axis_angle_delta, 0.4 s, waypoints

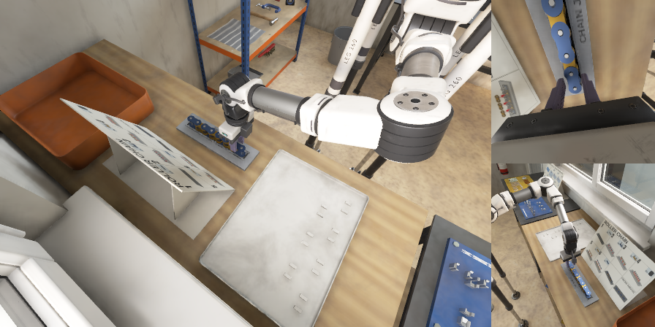R 585 -300 860, 1 -1 -100, -100 -1 -1, 31. Base. Camera 928 -23 1473, -42 -30 -86, -58 81 0

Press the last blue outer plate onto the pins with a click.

position: -0.1 0.0 1.5; rotation: -1.00 -0.06 0.00 0.2; gripper: 3.7
base: 0.0 0.0 0.0
